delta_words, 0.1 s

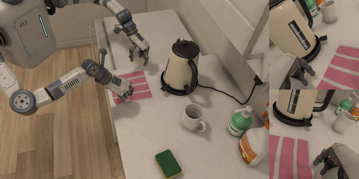R -51 814 664, 3 98 21, 98 1 -20, 35, tips 15 13 125, 15 81 126, 7 43 74, -10 40 66, -21 39 59. L 21 801 852, -10 97 -23, -90 1 43, 35, tips 15 -12 124, 15 -82 125, 6 -43 74, -10 -40 66, -22 -39 59. Camera 1782, 0 77 64, 100 0 0

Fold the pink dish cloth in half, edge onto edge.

R right 12 up 4 away 2 ccw 5 open 1t500500500i501499500m500500499r499500500l500500500 L left 14 up 1 near 7 ccw 9 close 1t500500500i499499500m500501499r500500500l500500499
